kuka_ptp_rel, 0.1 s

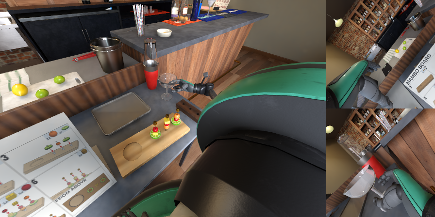R joints 6 40 25 53 121 -73 -14, 457 -492 64, 33 93 -15, 94 -34 0, 41, tips 15 19 124, 24 75 125, 6 75 125, -10 40 66, -22 39 59. L joints 84 121 -39 123 115 -67 -7, 320 423 454, 35 10 -93, -91 28 -31, 96, tips 15 12 123, 21 -106 124, 4 -106 125, -13 -107 122, -28 -104 102. Torso joints 332. Base. Head -43 46. Camera 79 -55 508, 48 -47 -74, -68 -73 3

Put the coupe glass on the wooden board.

R: PTP_REL {A1 -0.52, A2 -0.63, A3 -0.06, A4 1.53, A5 -0.30, A6 0.93, A7 0.52}
